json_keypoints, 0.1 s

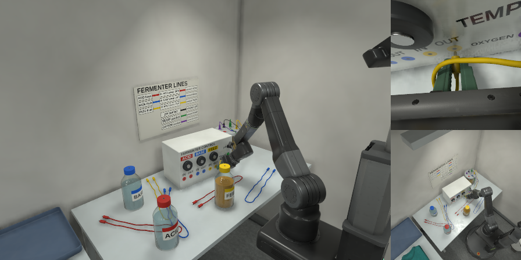R 623 -163 831, 71 14 -69, -12 -94 -31, 12. Base. Camera -233 806 1537, 70 -63 -33, -68 -73 -3
{"arm": {"points": [537.7, -179.6, 914.7, 624.4, -147.8, 836.4, 620.6, -178.4, 826.4]}, "base": [0.0, 0.0, 0.000]}

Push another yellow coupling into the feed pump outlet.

{"arm": {"points": [540.5, -180.3, 914.8, 626.5, -154.2, 834.7, 624.1, -173.4, 828.4]}, "base": [0.0, -0.2, 0.000]}
